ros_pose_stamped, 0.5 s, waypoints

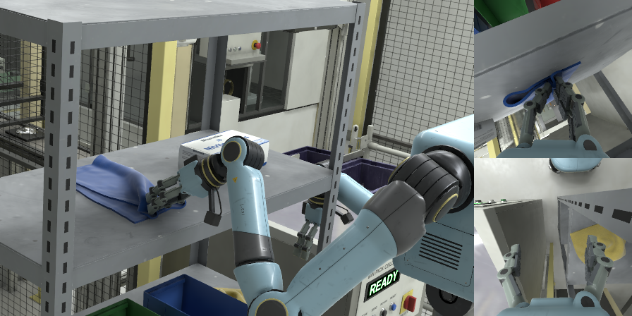R 515 -241 1100, 0 0 -100, 0 100 0, 104. L 520 401 1395, 74 25 -62, 8 89 45, 4. Camera -530 1491 2004, 58 -75 -31, -77 -64 10
right_pose: {position: {x: 0.5152, y: -0.2410, z: 1.0998}, orientation: {x: 0.000, y: -1.000, z: 0.000, w: 0.000}}
right_gripper: {position: 0.1040}
left_pose: {position: {x: 0.5202, y: 0.4010, z: 1.3951}, orientation: {x: 0.129, y: 0.890, z: 0.198, w: 0.389}}
left_gripper: {position: 0.0036}

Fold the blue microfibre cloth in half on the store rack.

right_pose: {position: {x: 0.5157, y: -0.2410, z: 1.0996}, orientation: {x: 0.000, y: -1.000, z: 0.000, w: 0.000}}
left_pose: {position: {x: 0.5204, y: 0.4090, z: 1.3932}, orientation: {x: 0.116, y: 0.899, z: 0.166, w: 0.388}}
left_gripper: {position: 0.0219}
